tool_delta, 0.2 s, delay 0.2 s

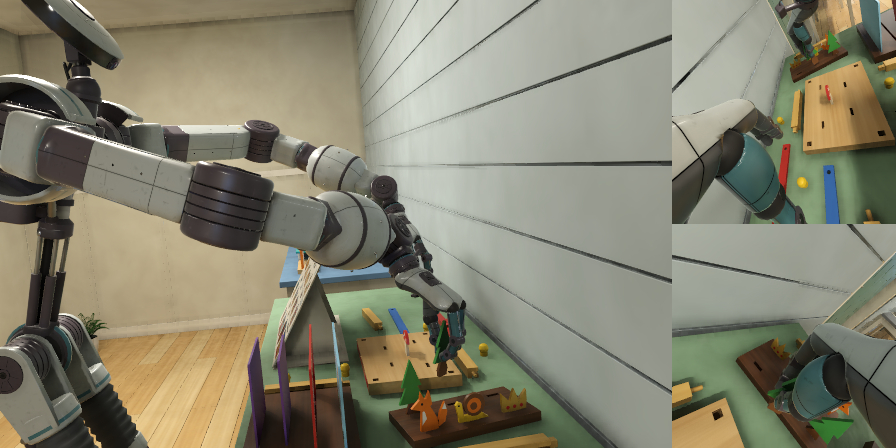R 184 385 1038, 0 100 -1, 64 0 -77, 0, tips 21 50 153, 28 70 155, 5 71 154. L 173 318 1489, 0 100 0, -47 0 88, 119, tips 21 14 152, 30 -130 154, 6 -130 154. Base. Camera 1252, -1 11 99, 100 9 0

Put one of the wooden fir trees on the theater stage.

R519467498500501467500t505530487i501479491m501491496 L500500500t500500500i500500500m500500500 B500500500
